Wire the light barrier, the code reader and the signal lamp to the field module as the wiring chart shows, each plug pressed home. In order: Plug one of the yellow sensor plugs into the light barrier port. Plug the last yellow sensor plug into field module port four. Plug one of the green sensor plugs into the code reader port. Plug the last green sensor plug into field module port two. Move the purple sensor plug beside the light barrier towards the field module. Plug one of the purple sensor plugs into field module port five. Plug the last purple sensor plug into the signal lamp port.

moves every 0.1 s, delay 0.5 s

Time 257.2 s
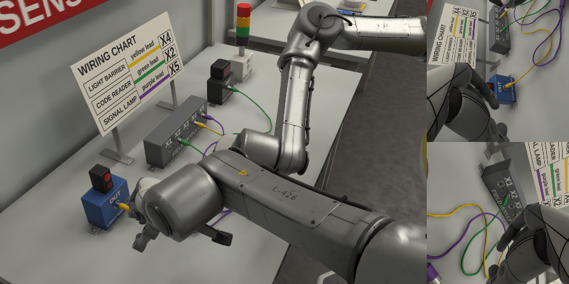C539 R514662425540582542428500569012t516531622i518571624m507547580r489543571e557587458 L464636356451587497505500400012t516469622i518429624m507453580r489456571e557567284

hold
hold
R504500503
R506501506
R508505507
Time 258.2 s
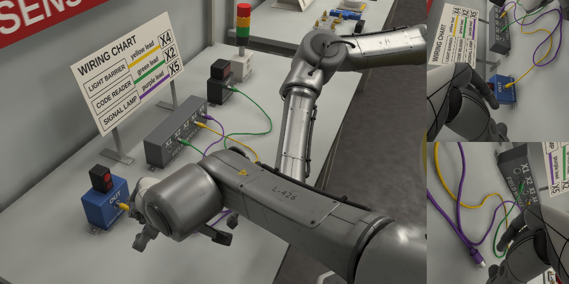C539 R518673416544582537435500576012t516531622i518571624m507547580r489543571e558597448 L464636356451587497505500400012t516469622i518429624m507453580r489456571e558567284

R496505496
R495501495
R496500496
R498500497
hold
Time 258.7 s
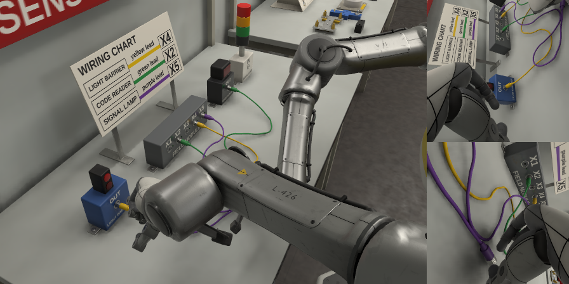C539 R520680418545582537436500576012t516531622i518571624m507547580r489543571e557601449 L464636356451587497505500400012t516469622i518429624m507453580r489456571e558567284

R501499500
hold
hold
R502500501t500502500i500498500
R502501500t501505500i501495500
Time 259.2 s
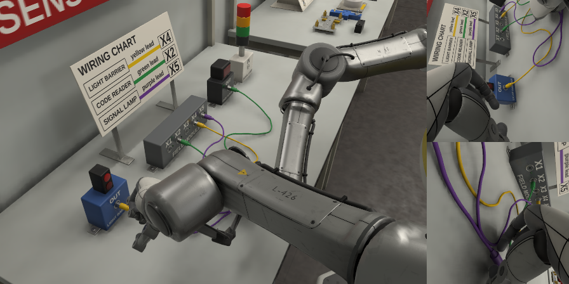C539 R517682415544582537436500577012t516531622i518571624m507547580r489543571e558604445 L464636356451587497505500400012t516469622i518429624m507453580r489456571e558567284

R501501500t501505500
Rt501505500i501495500
Rt501505500i501495500
Rt501505500i501495500
R503502500t501505500i501494500
R503502500t500502499i500498499
Rt501509497i502490496m500500499r500500499
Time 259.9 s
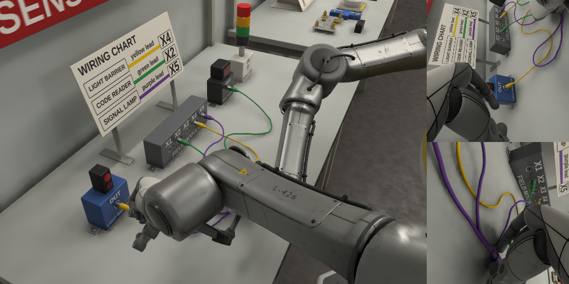C539 R517682415544582537436500577007t517535622i518568624m507547580r489543571e559604444 L464636356450587497505500400012t516469622i518429624m507453580r489456571e557567284

R503501500t502517493i503483492m500500496r500500497
R503492500t502521491i504478489
R503482501t502520491m500500497r500500497
R504470508499497500500t502515494i503484493m500500497r500500497e497475512 Le498500501
R506464518499494500500t501509497i499490496m500500497r500500497
